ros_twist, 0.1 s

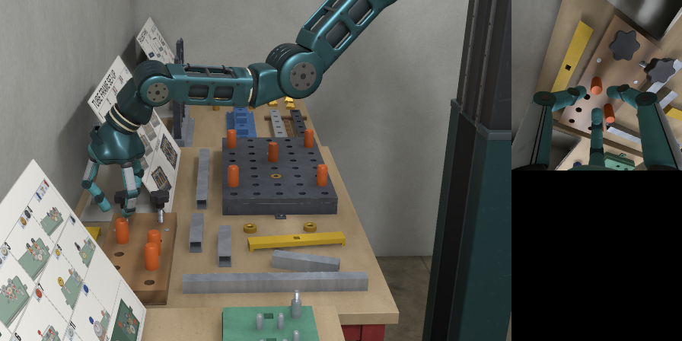R 626 156 68, 0 0 -100, -100 -1 0, 37, tips 0 -27 152, 23 13 152, -23 13 152. Base. Camera 425 1305 599, -4 -93 -37, -100 4 1

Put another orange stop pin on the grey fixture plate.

twist: {linear: {x: 0.007, y: 0.007, z: -0.099}, angular: {x: 0.00, y: 0.00, z: 0.00}}
gripper: {position: 0.037}
thumb: {thumb_x: 0.000, thumb_y: 0.000, thumb_z: 0.000}
index: {index_x: 0.000, index_y: 0.000, index_z: 0.000}
middle: {middle_x: 0.000, middle_y: 0.000, middle_z: 0.000}
cmd_vel: {linear: {x: 0.000, y: 0.000}, angular: {z: 0.00}}
